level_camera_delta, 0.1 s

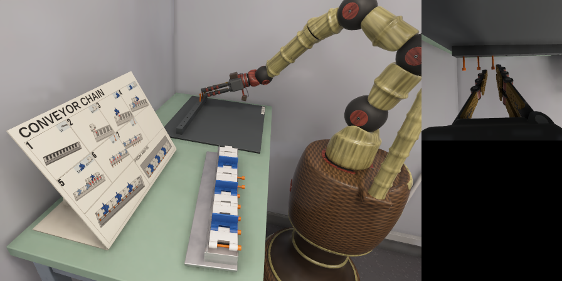R 7 397 1145, -92 37 13, -14 0 -99, 22. Camera 485, 3 51 86, 100 -6 0

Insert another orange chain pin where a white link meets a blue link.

R499501498500500500500
